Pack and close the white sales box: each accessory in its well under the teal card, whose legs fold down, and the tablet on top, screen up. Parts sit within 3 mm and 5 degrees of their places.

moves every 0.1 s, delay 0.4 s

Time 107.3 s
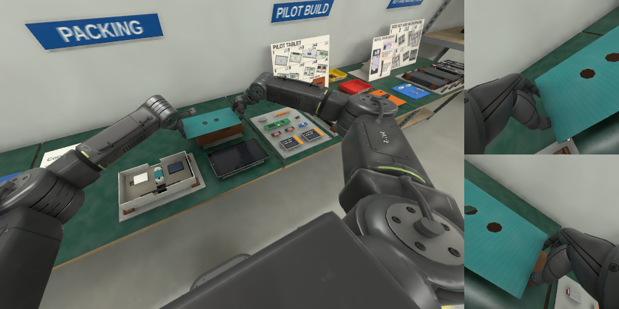C551 R504606391484598492458500591033t513508605i513570605m506536562r492533555l482532550e579558324 L449606365517598509543501410028t510489604i511432605m506464561r492466554l482467549e410567276

R458497447500498501500t501495501i501504501l500500498 L462498448
R458498447t501494501m500501499r500501499l500501499e477502509 L462498448
R459498447i501503500 L462499449499500500500
R459499447t501496500i501502500m500500501r500501501l500501501 L463499449
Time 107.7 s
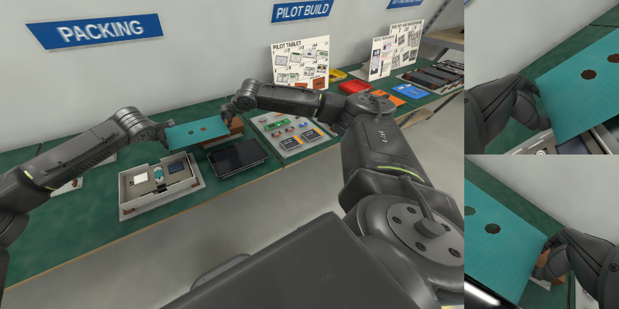C551 R492605375484598492459500591019t512518604i512562605m506536559r492534552l483533548e578558325 L437604350517598509543501410029t509490604i512432605m506464561r492466555l482467549e394564263

R460499448499499500500t501497500i501502500m500500502 L464499450e477493444
R462500450t501497500i501502500r500500502l500500502e462502509 L465500451e481492444
R465500454m500500502e463495509 L468501455e486491448
R470501460e465489507 L473502461e490495454
